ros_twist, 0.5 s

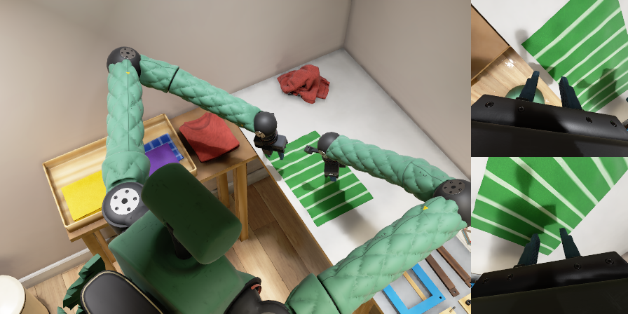R 752 9 99, 22 -5 -97, 85 51 16, 39. L 679 222 93, 20 -11 -97, 32 -93 17, 39. Base. Camera -187 -426 1620, 41 40 -82, 67 -74 -4

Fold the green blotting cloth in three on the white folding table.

right_twist: {linear: {x: 0.114, y: 0.078, z: -0.026}, angular: {x: -0.03, y: 0.19, z: 0.59}}
right_gripper: {position: 0.043}
left_twist: {linear: {x: -0.002, y: -0.043, z: -0.017}, angular: {x: 0.14, y: 0.13, z: -0.57}}
left_gripper: {position: 0.043}
cmd_vel: {linear: {x: 0.000, y: 0.000}, angular: {z: 0.000}}
